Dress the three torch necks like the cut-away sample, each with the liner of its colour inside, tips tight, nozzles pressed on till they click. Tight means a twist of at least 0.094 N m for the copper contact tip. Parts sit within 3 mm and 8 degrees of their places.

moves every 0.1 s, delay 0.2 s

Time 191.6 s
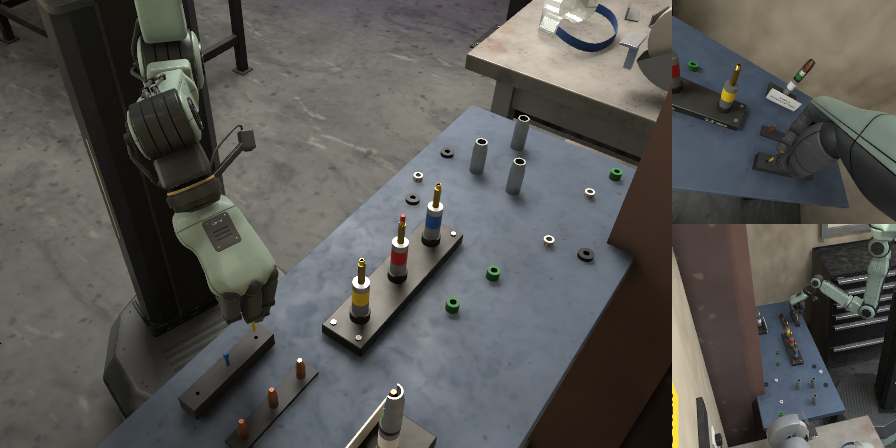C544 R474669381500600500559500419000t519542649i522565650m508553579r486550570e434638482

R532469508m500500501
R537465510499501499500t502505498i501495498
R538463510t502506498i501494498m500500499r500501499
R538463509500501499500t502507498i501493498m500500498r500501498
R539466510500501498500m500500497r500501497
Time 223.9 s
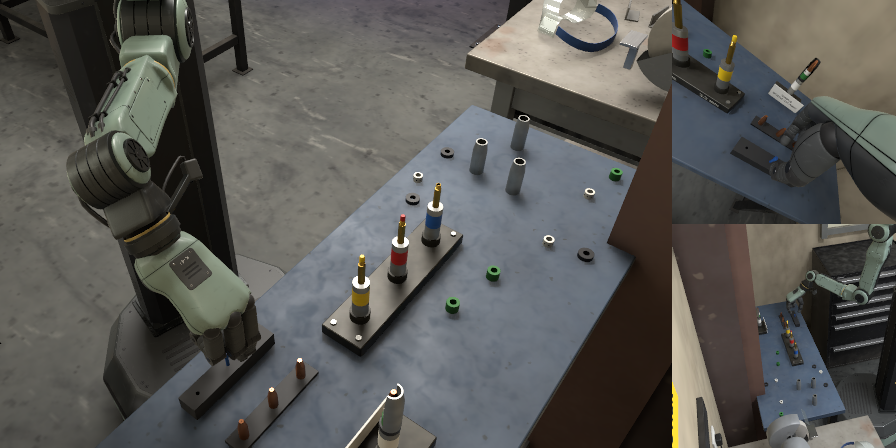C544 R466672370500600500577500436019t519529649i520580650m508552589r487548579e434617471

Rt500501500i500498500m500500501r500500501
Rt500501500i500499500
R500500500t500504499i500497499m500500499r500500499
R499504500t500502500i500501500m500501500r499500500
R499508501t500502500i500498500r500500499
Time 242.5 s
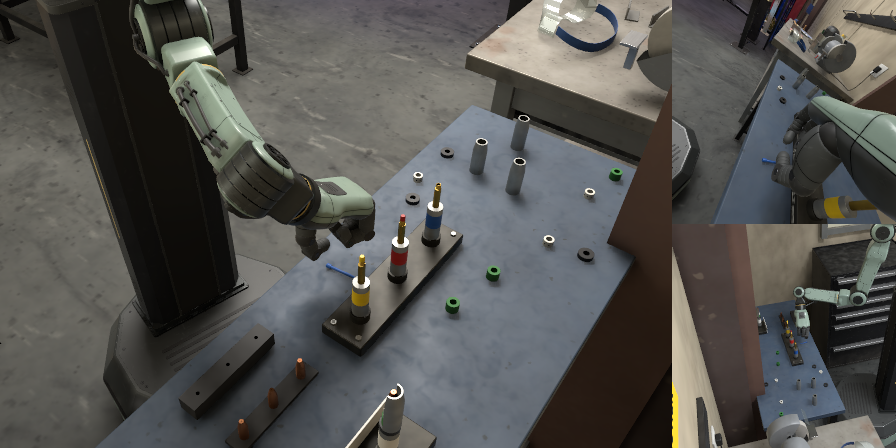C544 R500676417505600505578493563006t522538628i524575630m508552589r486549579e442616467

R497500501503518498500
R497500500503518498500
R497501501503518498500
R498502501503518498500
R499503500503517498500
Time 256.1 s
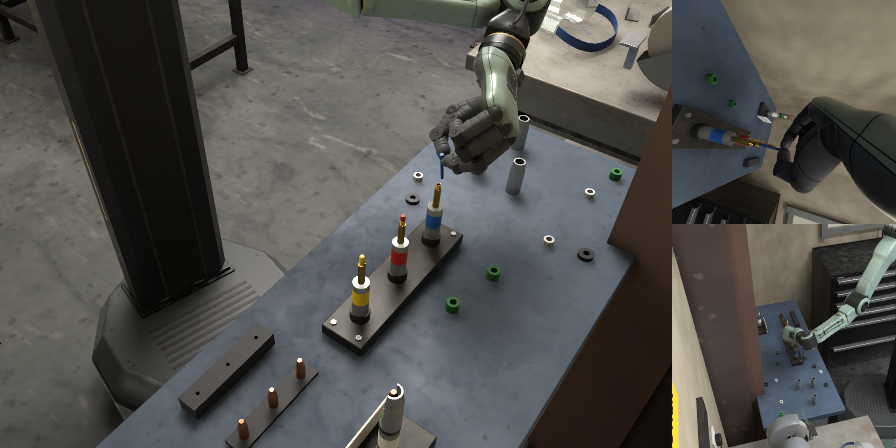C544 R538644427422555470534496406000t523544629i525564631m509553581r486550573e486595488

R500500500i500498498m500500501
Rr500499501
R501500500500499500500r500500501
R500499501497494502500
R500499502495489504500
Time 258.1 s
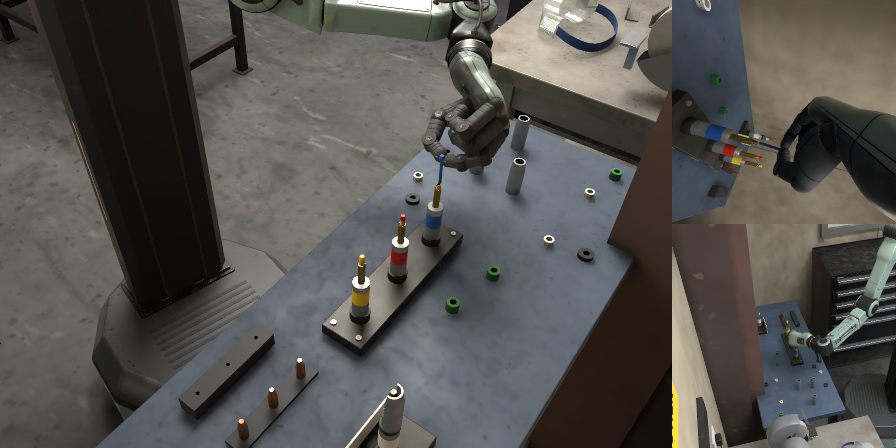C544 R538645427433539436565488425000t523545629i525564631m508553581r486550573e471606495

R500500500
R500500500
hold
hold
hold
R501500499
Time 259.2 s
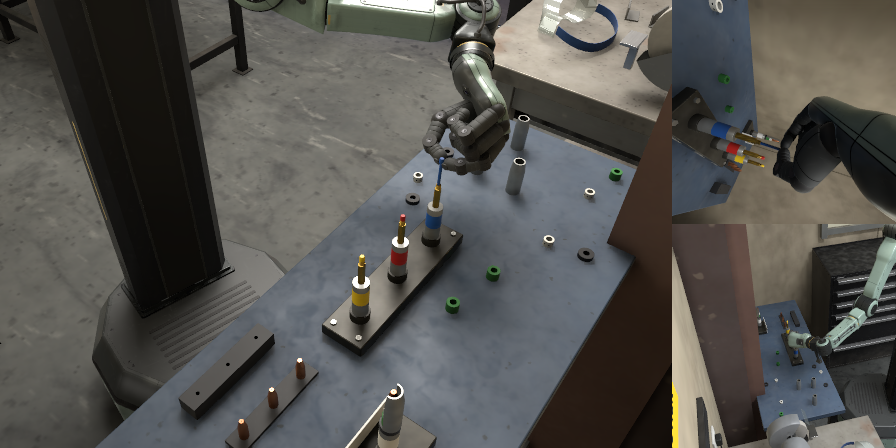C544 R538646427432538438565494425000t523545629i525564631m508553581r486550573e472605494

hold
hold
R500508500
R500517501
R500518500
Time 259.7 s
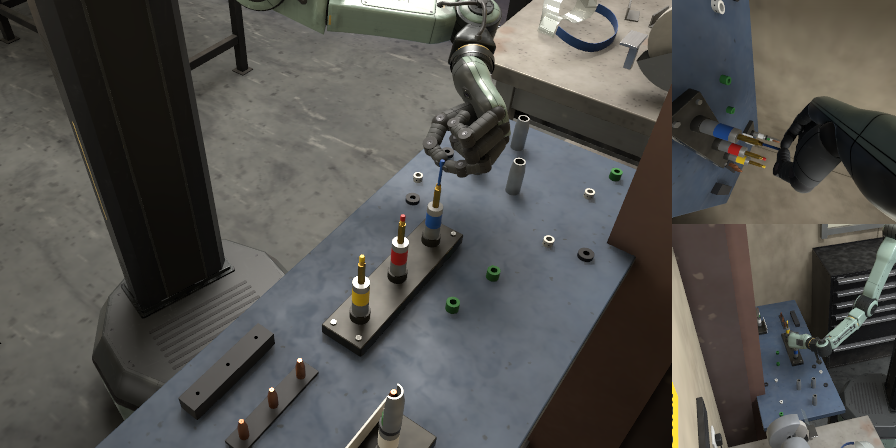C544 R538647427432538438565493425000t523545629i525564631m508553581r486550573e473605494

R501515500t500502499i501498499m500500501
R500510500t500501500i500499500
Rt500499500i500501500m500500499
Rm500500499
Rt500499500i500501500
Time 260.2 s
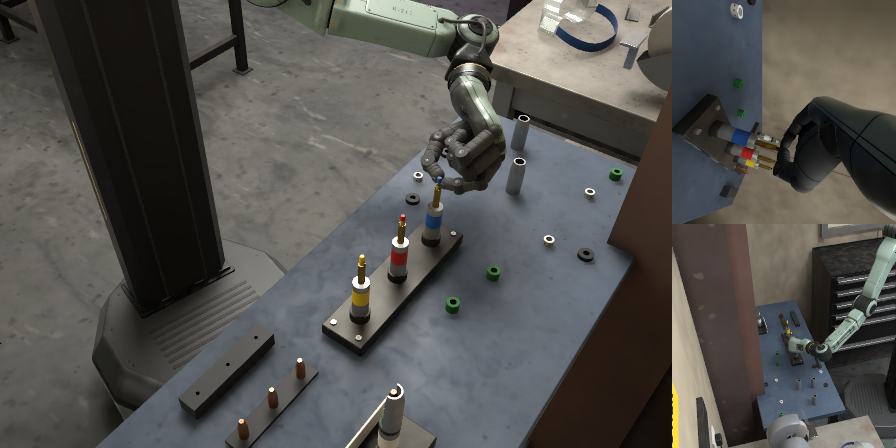C544 R538655427432538438565494425000t523544629i525564632m508553582r486550573e475603494

Rt500497500i499504500m500500502r500499502
Rt500494500i499508499r500499504
Rt500491501i499510499m500501504r500499505
Rt499492499i499509499m500501504r500499504
Rt499496500m500500503r500500503
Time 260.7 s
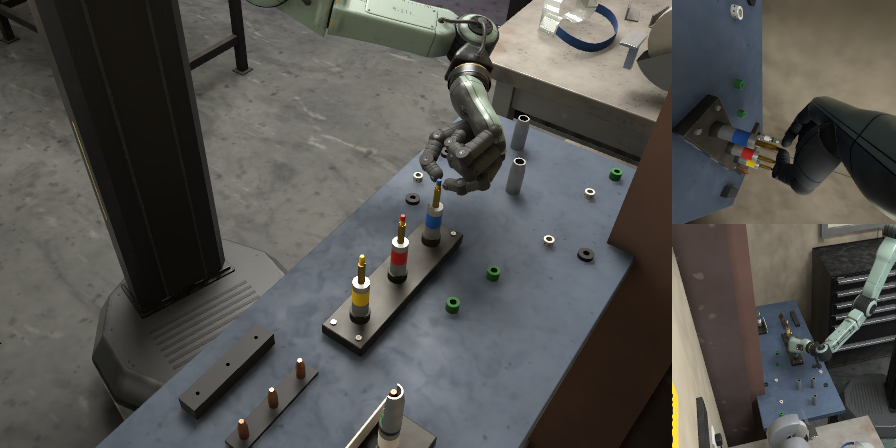C544 R538655427432538438565494425003t523540629i524570631m508553583r486549575e475603494

Rm500500503r500500502
Rt500501500
Rm500500502
hold
Rm500499502
R500499500
R500497500
R500490500
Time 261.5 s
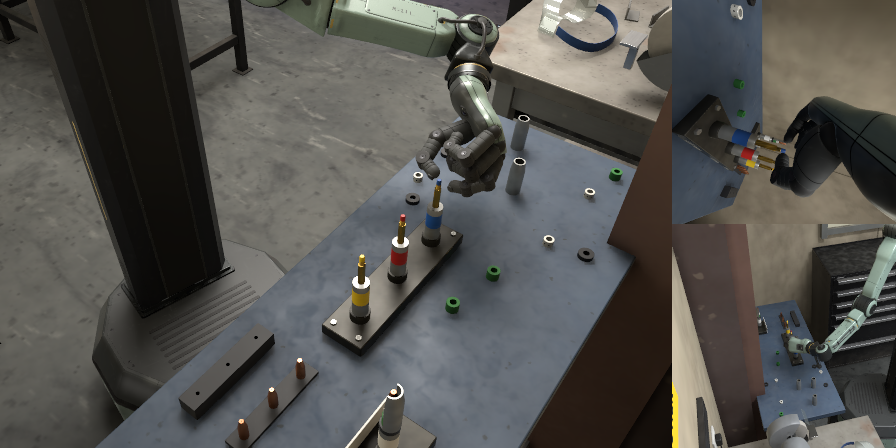C544 R538655427432538438565494425011t522535629i523578630m508553588r486548579e475603494

R499484500
R499483500
R500485500
R500491500
R500497500
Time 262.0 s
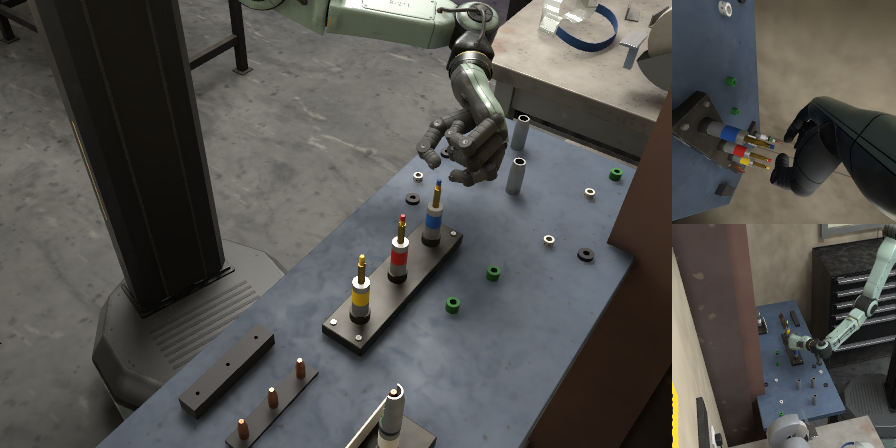C544 R538649428432538438565494425011t522535629i523578630m508552589r486548580e473605494

hold
hold
R499497499504500496500
R499493499508500491500
R498492499511499489500
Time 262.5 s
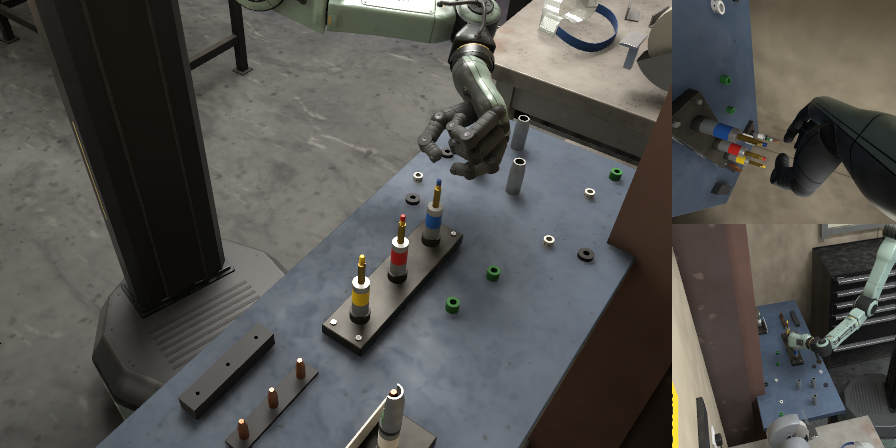C544 R538647428432538438565494425011t522535629i523578630m508552589r486548580e472605494

R498492499512499488500
R498492498513499487500
R498492498513499486500
R498493498513499486500
R498493498513499487500
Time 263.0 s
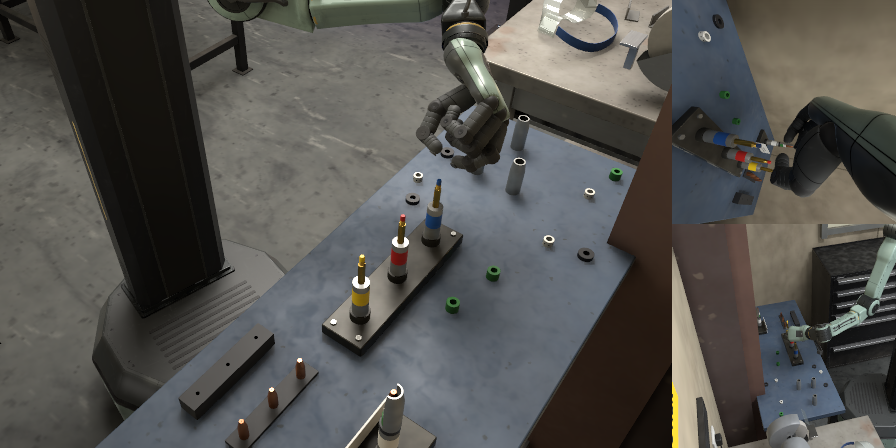C544 R538644427443563447565496424011t522535629i523578630m508552589r486548580e464609493

R497492498514499487500
R497493498514499487500
R498493498513500486500
R497494497513500486500
R497494497513499487500
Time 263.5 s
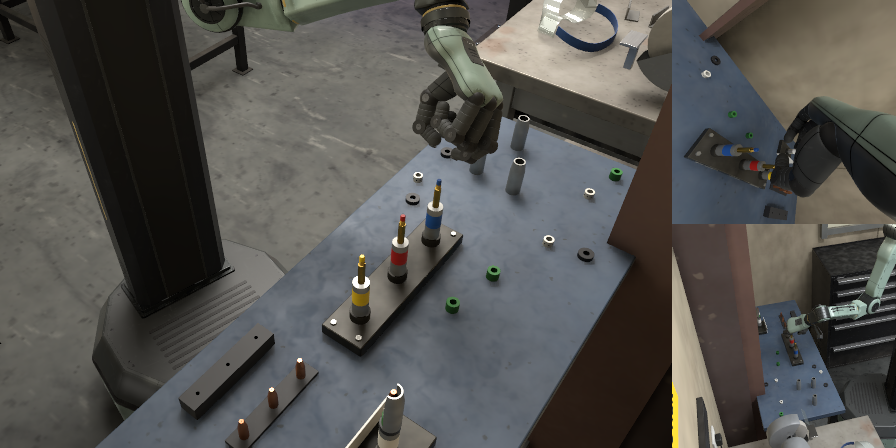C544 R538641427464587466566498425011t522535629i523578630m508552589r486548580e456612490

R497495497514499487500
R497495497513499487500
R498495497512499487500
R499495497510499490500
R499495498507500493500
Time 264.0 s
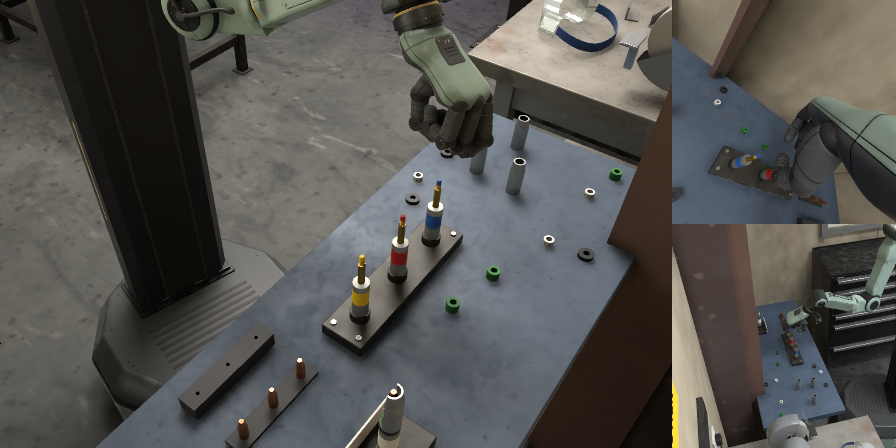C544 R538638427488599489567500426011t522535629i523578630m508552589r486548580e449614487

R499496500
R500499501501500499500
R500500500
hold
hold
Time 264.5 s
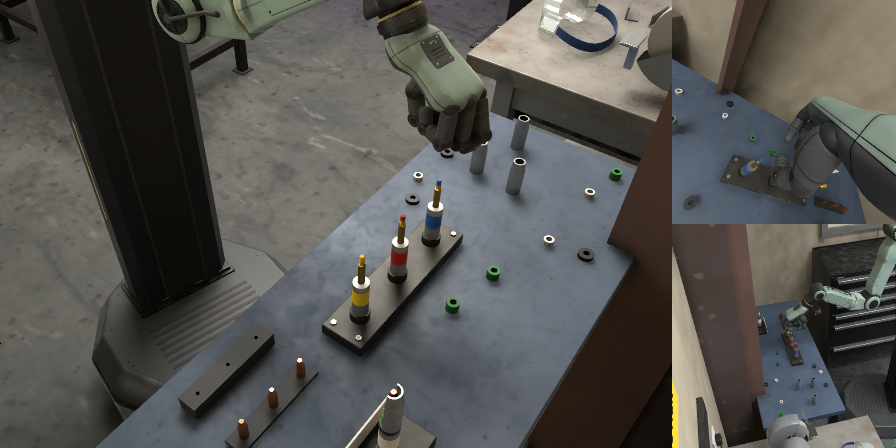C544 R538636427499600500568501427011t522535629i523578630m508552589r486548580e446614486

hold
R499508512500499500500t500496500i499504500
R498517525t500493501i499506500
R497530530500498500500t500494500
R497541529500497500500
R497547527500496500500
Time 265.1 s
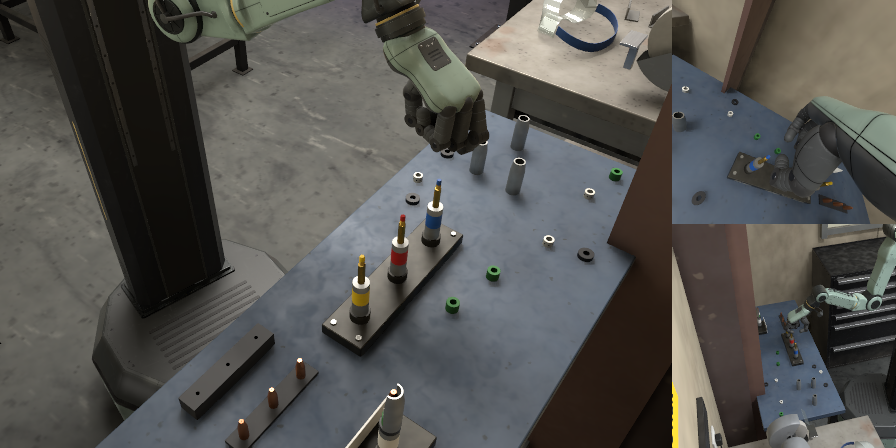C544 R537640432499600500569501427016t522532629i523581630m508552589r486548580e443615488

R497547525500496500500
R497548525501497499500
R497549524500497499500
R497547523500497500500
R497543522500497500500
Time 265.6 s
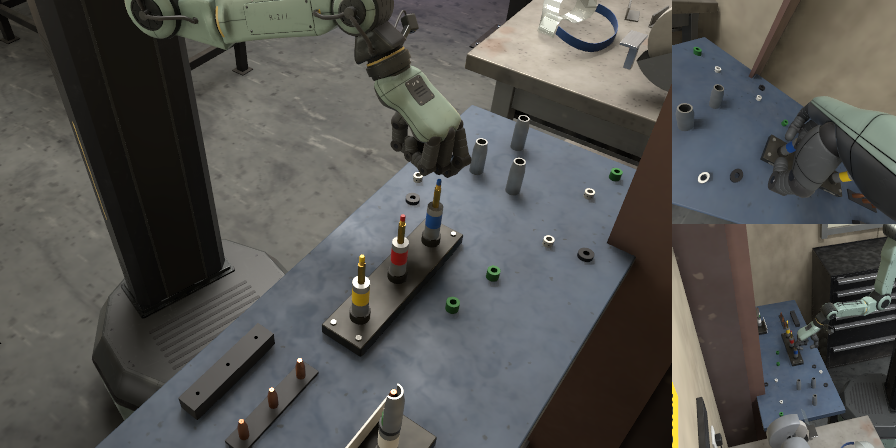C544 R536664447499600500573501432020t522529629i523584631m508552590r486548580e432617496

R498535515
R499526509
R500513504501500499500
R500504501
hold
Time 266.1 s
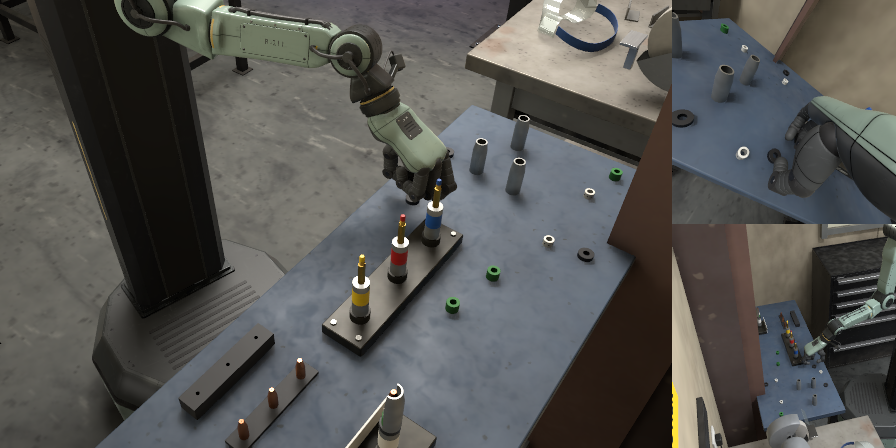C544 R535686456498600500576501435020t522529629i523584631m508552590r486548580e428618498

hold
R499504501
R499509501
R499512501
R500511500t500502500i500498500
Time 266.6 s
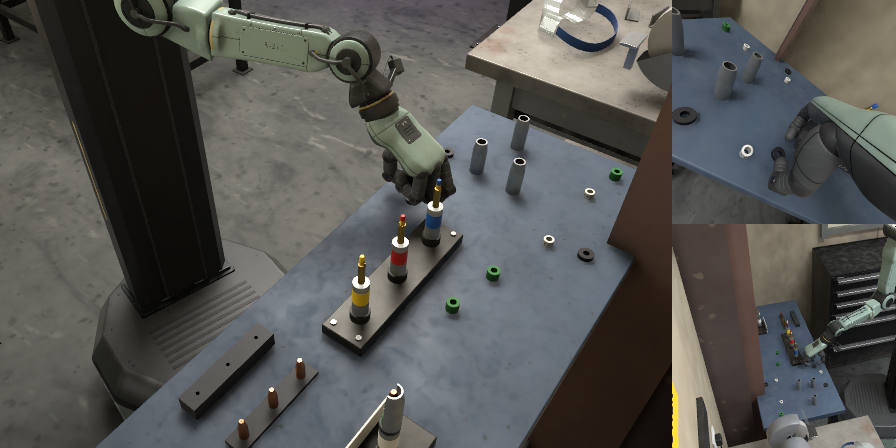C544 R534687457499600501576501435020t522529629i523584631m508552590r486548580e428618498

R500508500t500505500i501495500
hold
Ri500496501
Rt500502500i500496501
Ri500496501
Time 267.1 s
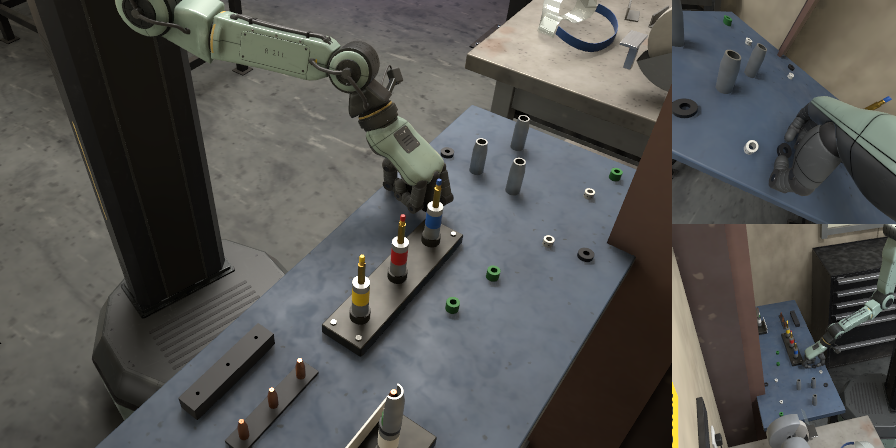C544 R535691457500600500576501435015t522532629i523580630m508552589r486548580e428618498

Rt500502500i500496501
Rt500503500i500495501
Rt500499500i500499500
R498499501t500501499i500498499m500500499r500500499
R498495501t501504498i501497498m500500496r500500496
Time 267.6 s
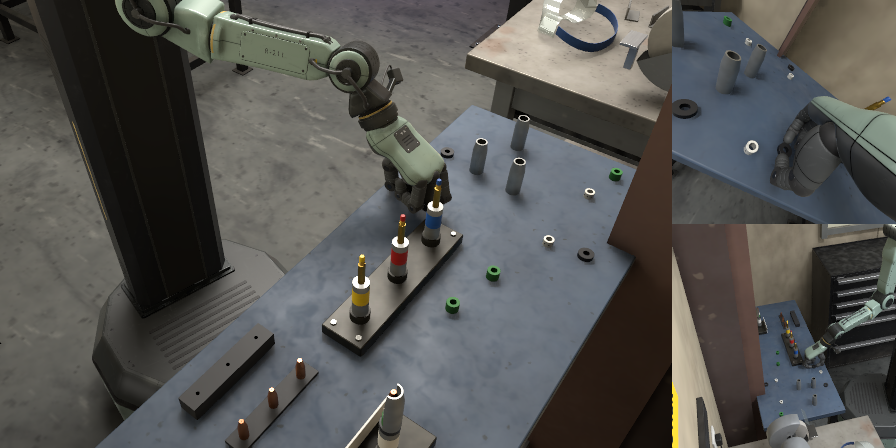C544 R535691457500600500576500435010t522535629i524575631m508552589r486548580e428618498

R500490500t501506498i501496498
R501488500t501506498i501494498m500500496r500500496
R500492500m500500496r500500497
Rm500500496r500500497
Rm500500496r500501497
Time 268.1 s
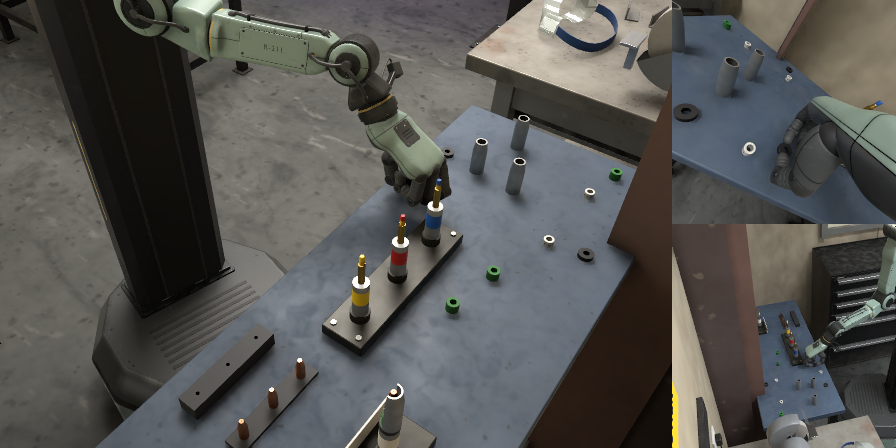C544 R534688457499600501576501435008t522536628i524574630m508553585r486549575e427618498

Rt500506498m500500496r500501497
R500497500m500500496r500501497
R500484499
R500469497m500501497r500501497
R499457492
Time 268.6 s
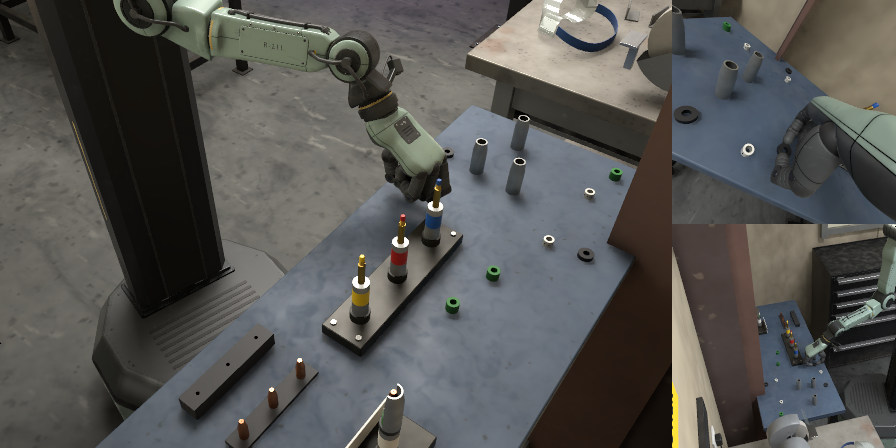C544 R534687457499600501576501435008t522536629i524574630m508553579r486550571e427618498

R498451487500500501500
R496452479
R494457471501500502500
R493463463
R492469457
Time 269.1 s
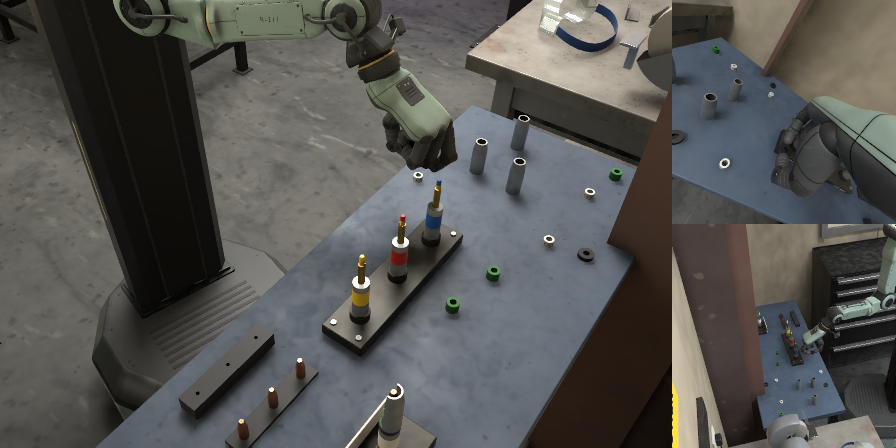C544 R533664451499600500576501435009t522536629i524574630m508554576r486551568e428618498

R490478452500501501500r500501500
R489486448500501501500
R488496447
R489503450500500501500
R491508462
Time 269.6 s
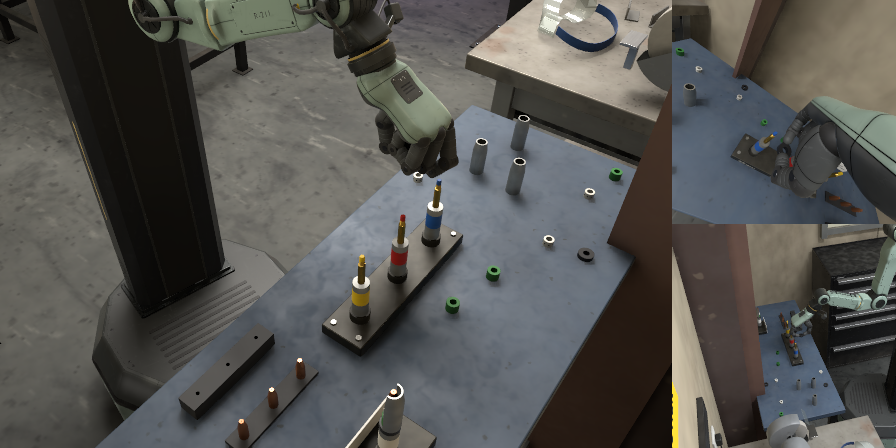C544 R528650427497600502575503434009t522536629i524574630m508554576r486551568e436616490

R494510475
R497508489
hold
R500500501
hold
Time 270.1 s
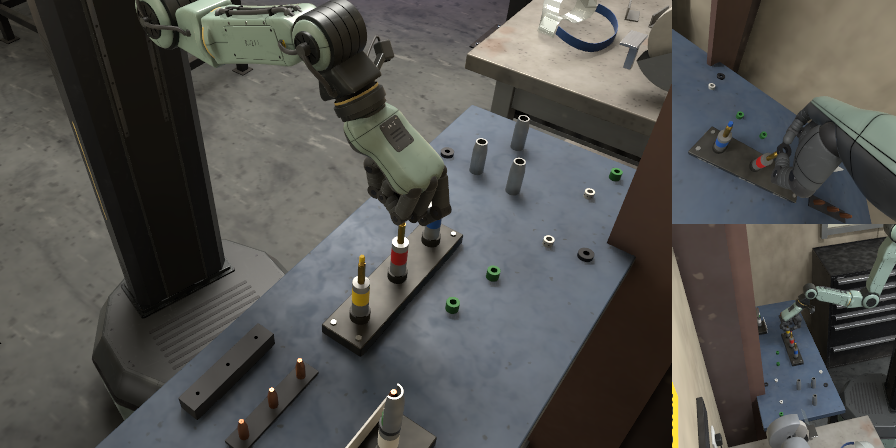C544 R524653409497600502575504434009t522536629i524574630m508554576r486551568e440615482

R500501500
R500505500503500500500
R500509500505500499500
R501510499
R500509500
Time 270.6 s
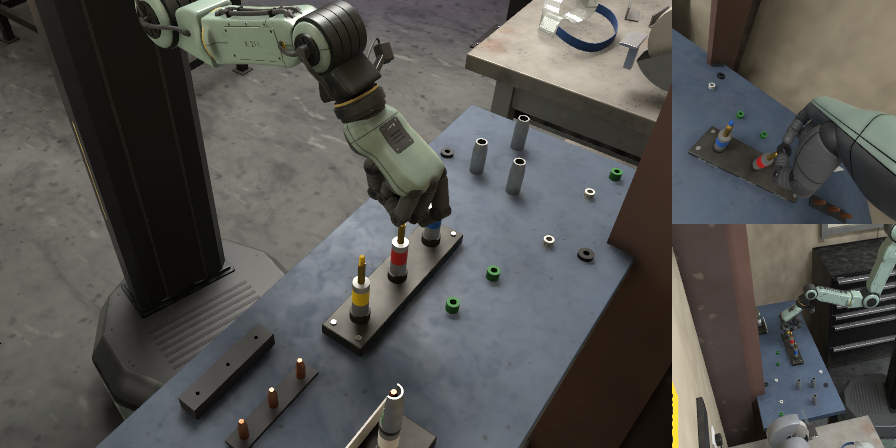C544 R524654409497600504575505434009t522536629i524574630m508554576r486551568e440615482

R500506499501500500500
R501504499
R501502500
R500501502
R498501502
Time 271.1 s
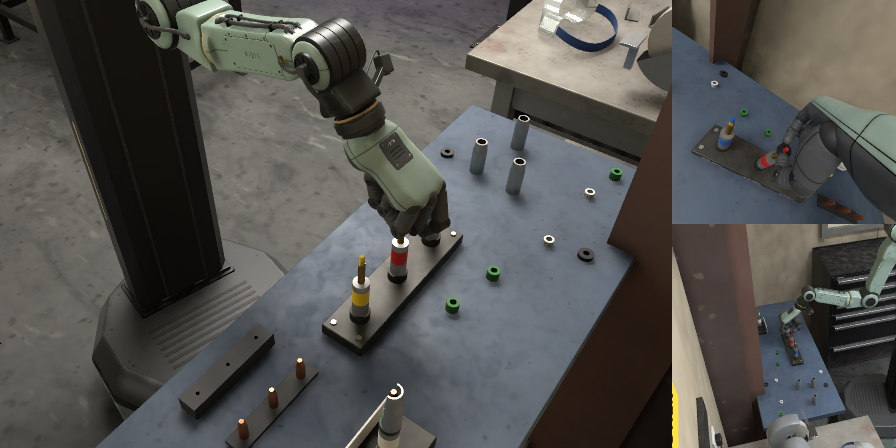C544 R525658409497600507575507435009t522536629i524574630m508554576r486551568e441615481

R497502501
R497502499
R498501498
R500502498
R502502498
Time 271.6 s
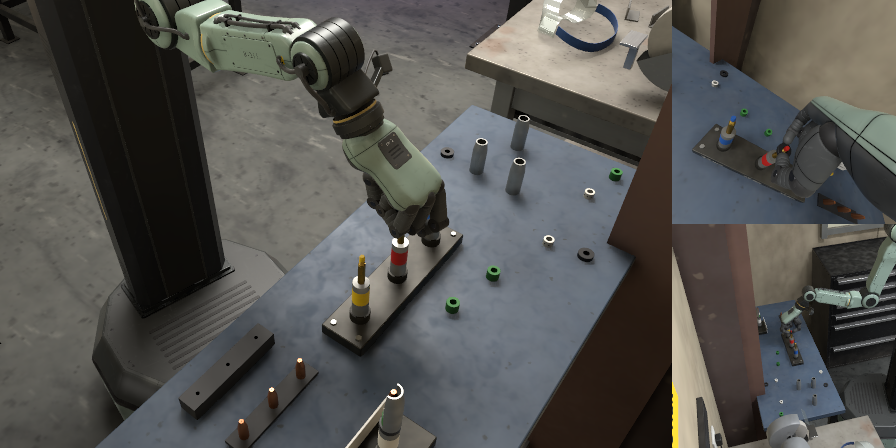C544 R524658409497600507575507435009t522536629i524574631m508554576r486551568e440615482

R501504500
R500506501
R500504501
hold
hold
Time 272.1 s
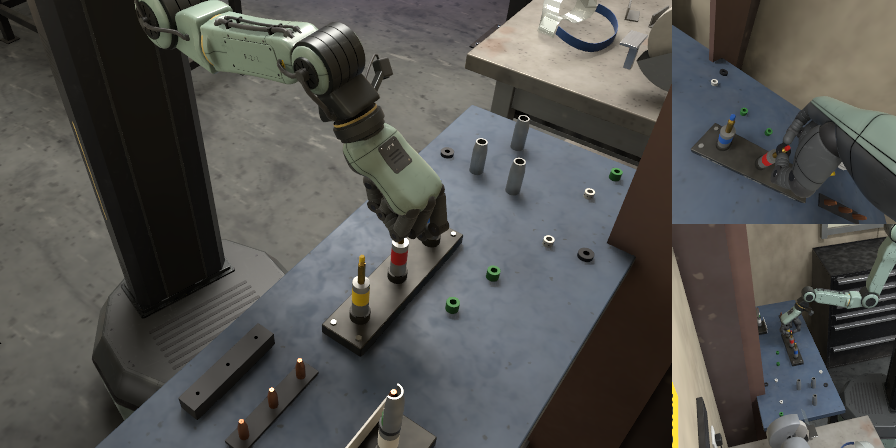C544 R524660409497600507575507435009t522536629i524574630m508554576r486551568e440615482

R500508501
R500516501t501505498i501495498
R499517501t500502499i500498499
R499513500t500499500i500501500
R499508500
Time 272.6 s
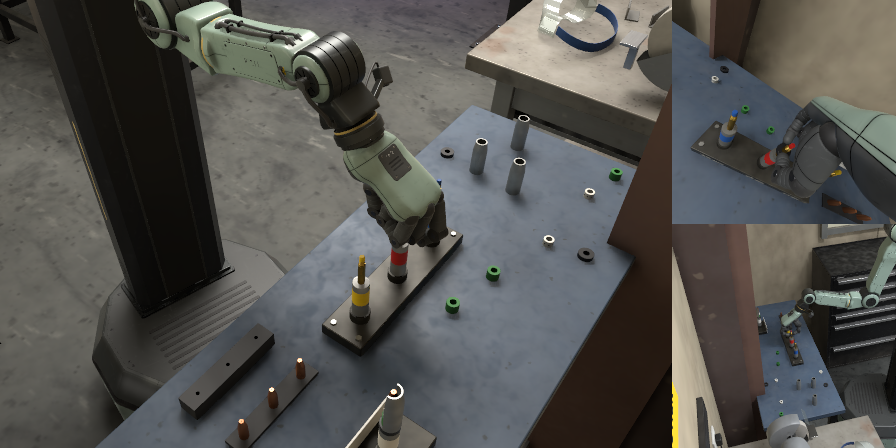C544 R524664409497600507575507435009t522536629i524574631m508554576r486551568e440615482

Rt500498500i500501500
R500499500t500498500i500501500
R500496500t500496500i499503500
R500485500t500493501i499508499m500499504r500499503
R500471500t500495500m500499508r500498507
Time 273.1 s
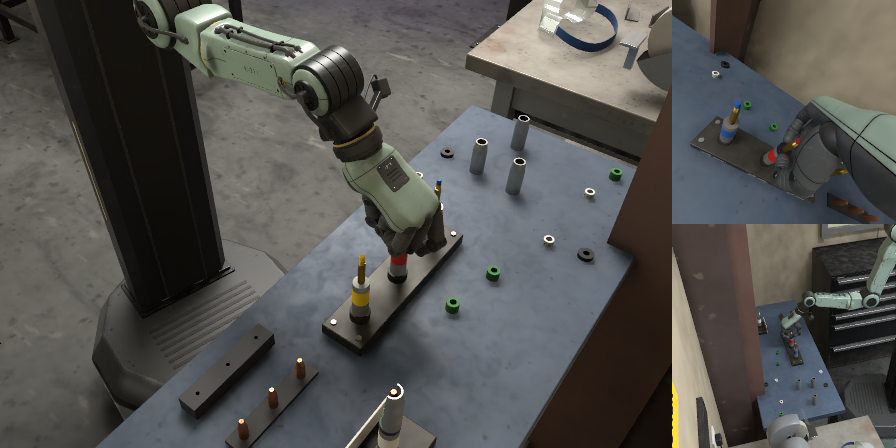C544 R524667409497600507575507435011t522535629i524576631m508554576r486551568e439615482

R501459500t500498500m500498509r500497508
R504457501499498500500t500502499i500499500m500500507r500498508
R517472503499494500500m500500506
R530492504499492500500r500500503
R536513503499492500500
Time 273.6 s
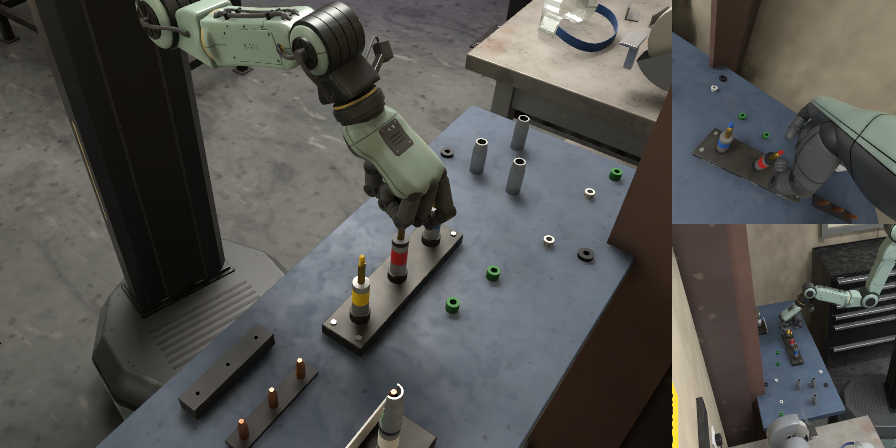C544 R525651409498600506576506435019t522529629i523583630m508552585r486548576e441614481

R537527503499491499500r500500501
R535535503499491498500
R533538503498492498500
R531538503498492498500
R529538502498492498500
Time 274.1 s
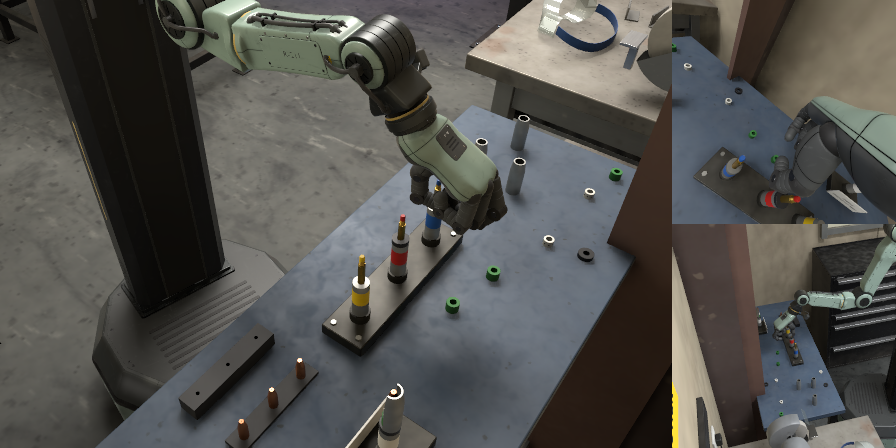C544 R543659411497600504585504448017t522531628i523581630m508552589r486548579e451611476

R527536502498492498500
R525534503498493498500
R517529502498495499500
R509523501499498499500
R503513500
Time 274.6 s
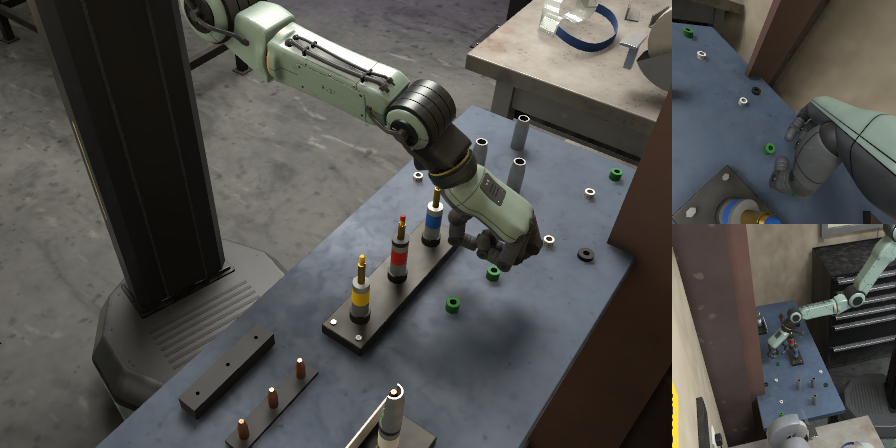C544 R559679412498600501592502462017t522531628i523581630m508552589r486548580e462605470

hold
R500500500
hold
R500501500
R501505500
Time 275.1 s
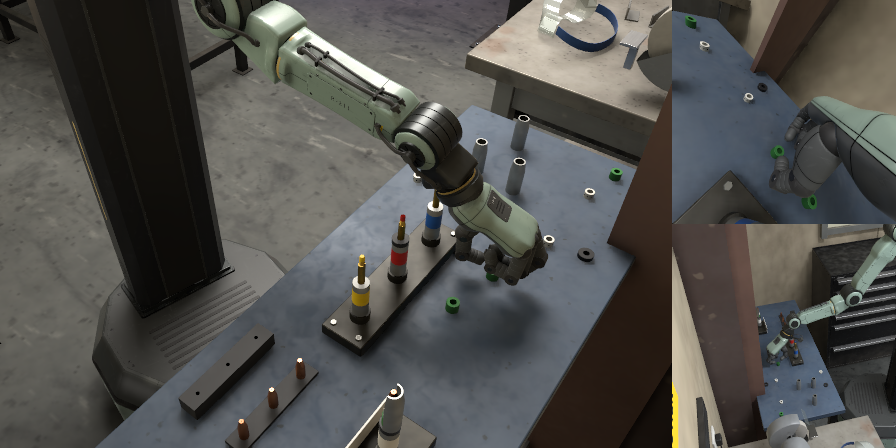C544 R561685413499600500593501463017t522531628i523581630m508552589r486548580e466603468

R502509501
R503512501
R501514501t500501500i500499500
R501510501t501504501i501496501
R500504500
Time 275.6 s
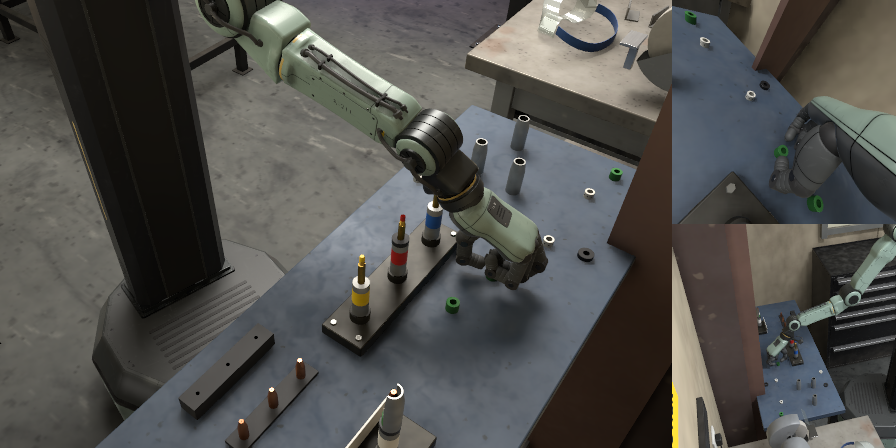C544 R562689413499600500593501463017t522531628i523581630m508552589r486548580e468601467

Rt500504500i500496500
R499502500i500495500
Rt500502500i500495500
Rt500502500
Rt500503500i500496501
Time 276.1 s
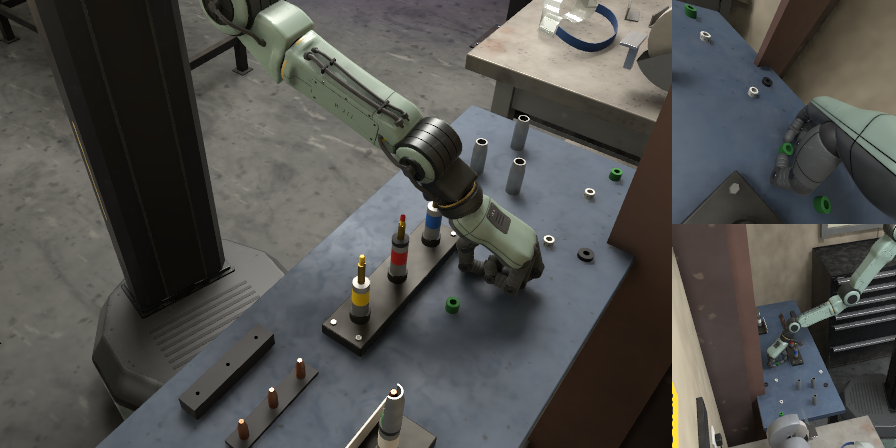C544 R562691413499600500593501463010t522536629i524576630m508552589r486548580e469600466

R499501501t500499499i500500501
R499498501t500501499i500498499m500500499r500500499
R499495501t501503498i501496498m500500496r500500496
R500490500t501505498i501495497
R501488499t501503499i501497499m500500496r500500496
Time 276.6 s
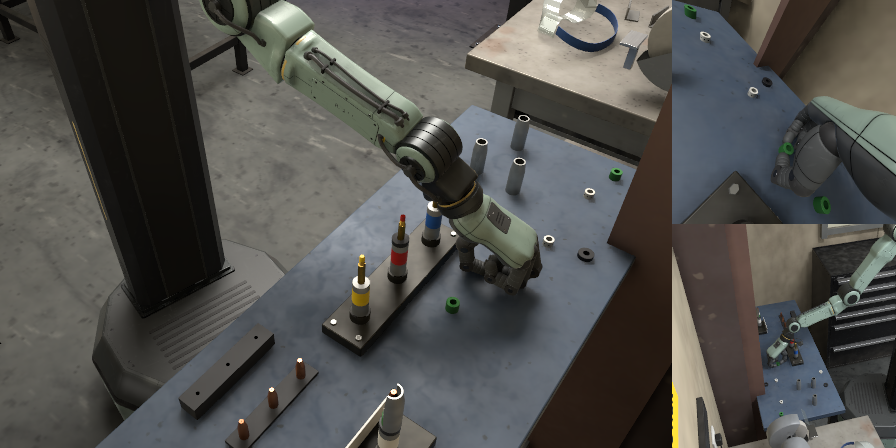C544 R562691413499600500593501463007t522536628i524573631m508552589r486548579e468601466

R501491499i500497499m500500496r500500497
Rt500502500i500498500m500500496r500500497
Rm500500497r500501497
Rm500501498
R499498500r500502499
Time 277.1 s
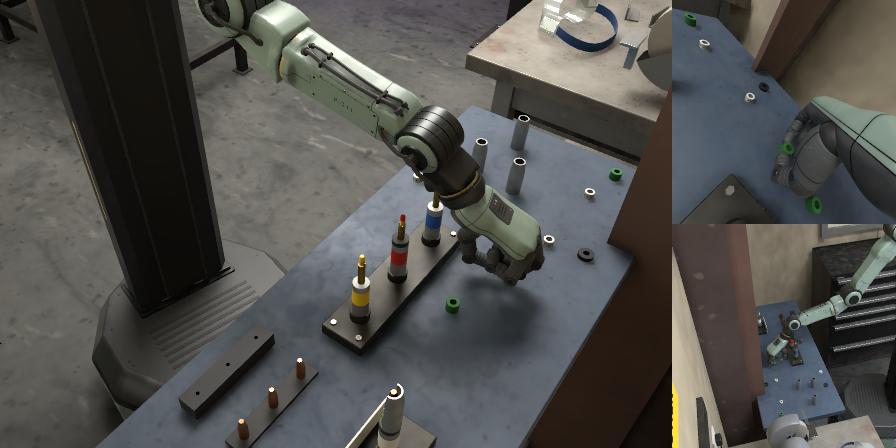C544 R562687413499600500593501463006t523537628i524572630m508552582r486548574e467602467

R494488500
R487477499
R479470499499500499500i501497498
R474468499t500503499i501496498
R471467498499500499500m500500498r500500498
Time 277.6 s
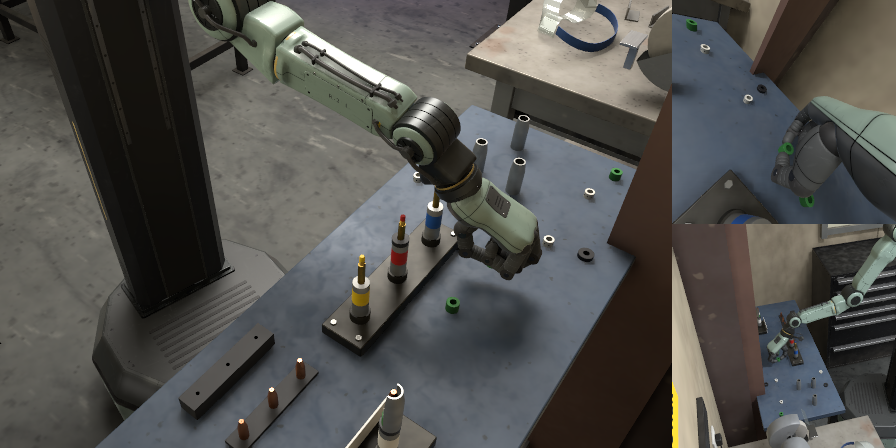C544 R560682413499600500593501463006t522537629i524572631m508553580r486550572e463605469

R468464497t500504498m500500497r500501497
R466464497500499500500t501505498i501495498
R465464496500499500500m500501498r500501498
R464468496500500500500m500501498
R464474495499500500500t500506498i500494497r500500499
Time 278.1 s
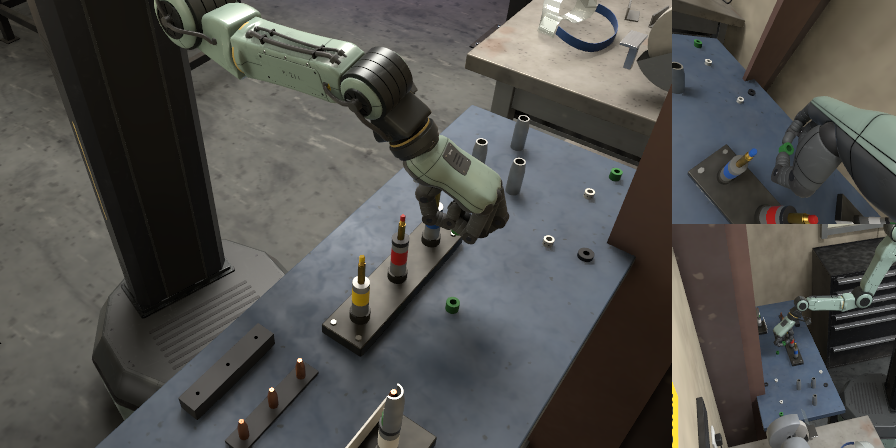C544 R543663412502600497593497463006t522538628i524571630m508553578r486551569e448612477

R469486495
R477499496
R487504498
R494503499t501505499i501495498
Rt501503500i501497499
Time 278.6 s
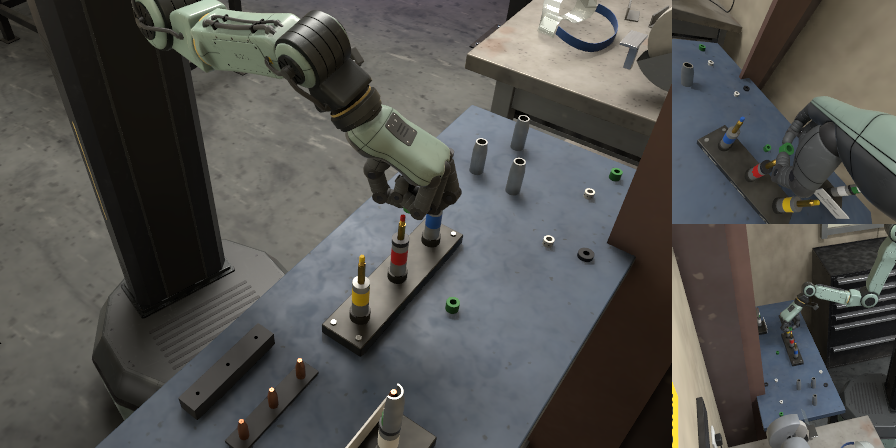C544 R526652409503600496593496464006t522538628i524571630m508554576r486552568e439615481

Rm500499502r500499502
Ri500497499m500499503r500499503
R500501501t500503499m500499504
R500503501
R500506501
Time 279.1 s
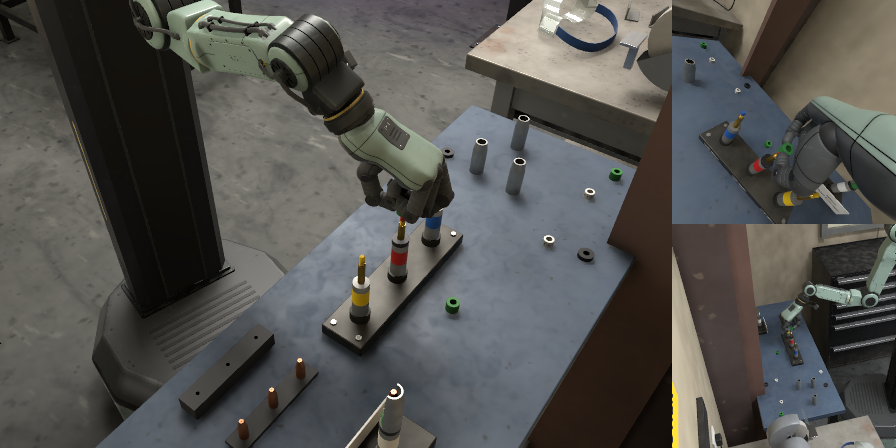C544 R525653409502600496593496464006t522537629i524571630m508553577r486551569e438615481

R500508501
R500508500
R500508500
R500507499
R501505499
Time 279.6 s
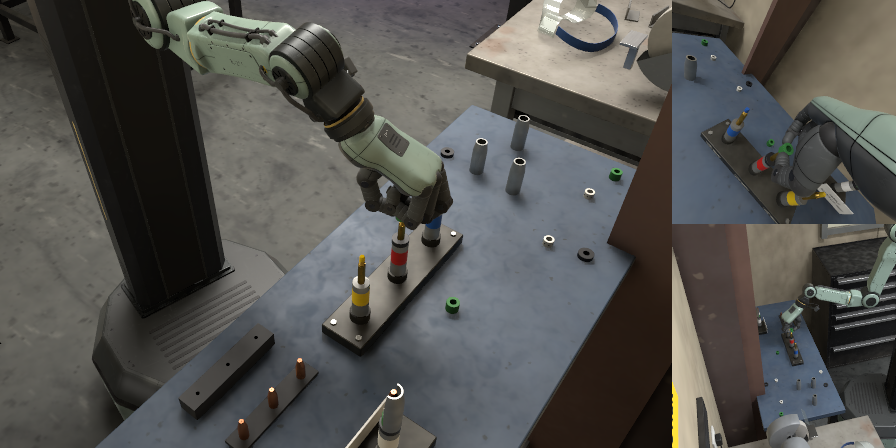C544 R525656409502600496593497464006t522537629i524571631m508553580r486551571e438615482

R501502499500500499500
R501501502
R499501503
R498501502
R497501500
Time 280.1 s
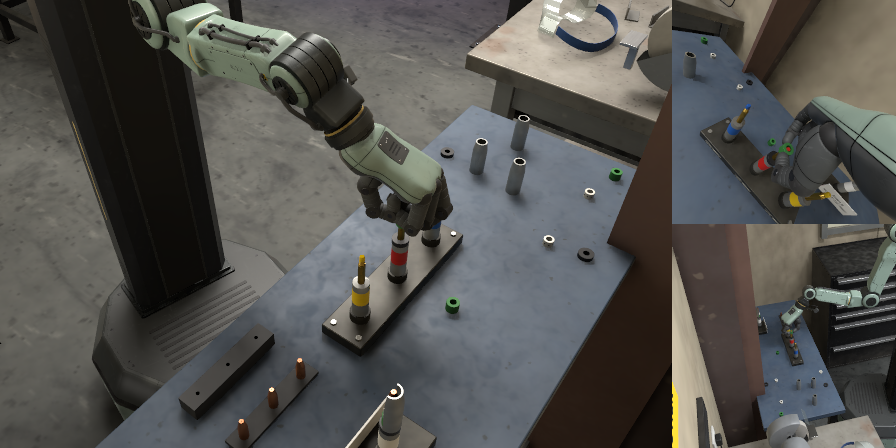C544 R525659409503600496593496464006t522537629i524571631m508553580r486551571e438615482

R498501498
R499501498t501503499r500499501
R501501498i501496498
R501503499t501504498i501495498m500500499r500500499
R500506501t501505498m500501497r500501498
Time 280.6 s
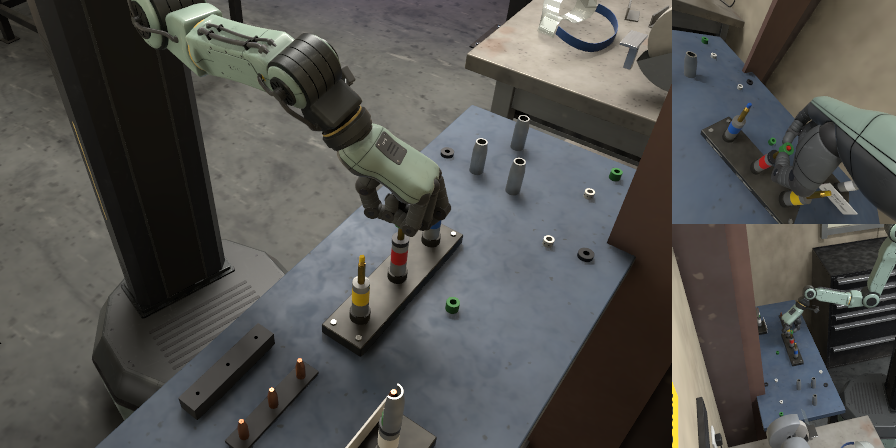C544 R524659409503600496593496464006t522537629i524571631m508553580r486550571e437615482

Rt500503499i500497499m500501498
R500502501m500500501
Rr500500501
Rt500502499r500499502
Rm500500501
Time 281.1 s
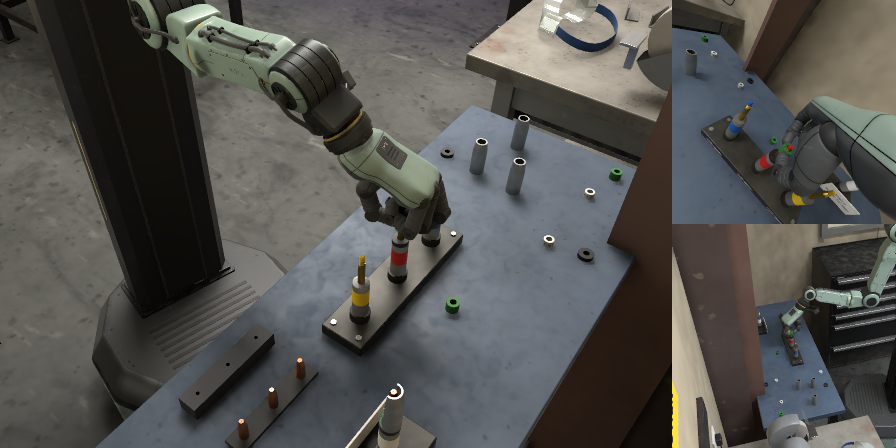C544 R525661409503600496593496464006t523538629i524571631m508554578r486551569e437615482

R499503500
R499509500
R499512501t500501500i500498499
R500511501t500500501i500499500
R500507501t500499500i500501500
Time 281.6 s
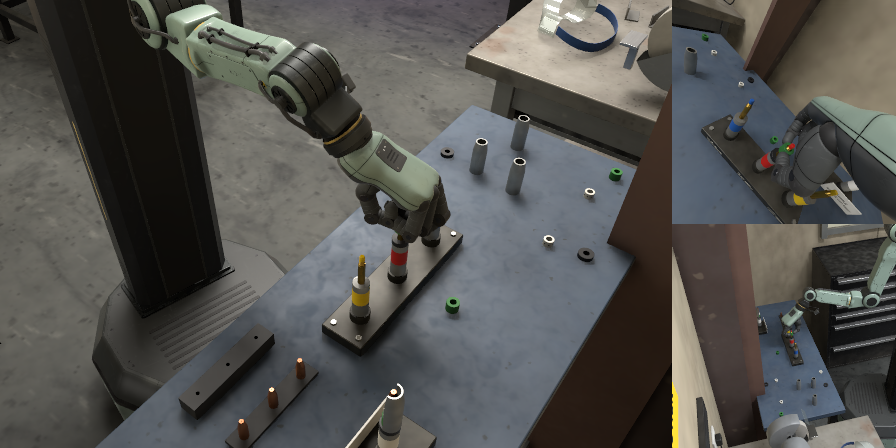C544 R525662409503600496593496464006t522538629i524571631m508553580r486550571e437615483

Rt500499500
Rt500499499i500501499
Rt500498500i500502500
R500491501t500495500i499506499m500500501r500500501
R500477501i499505500m500500503r500499504
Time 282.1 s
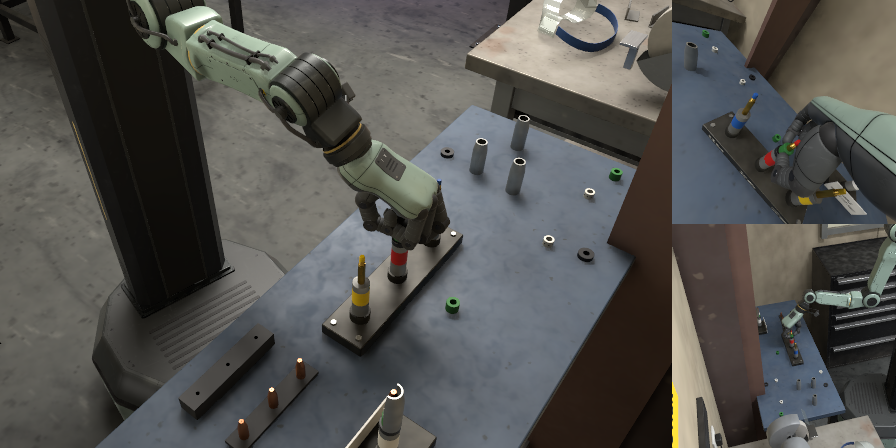C544 R525665409503600497593496464008t522536629i524573631m508553580r486550571e437615483

R501464502t500498500i499504500m500500504
R502456504t500499500i500503500m500499506r500499505
R504458513t500501500i500502500m500499506r500500504
R507465526501501501500
R509483537m500500503r500500502
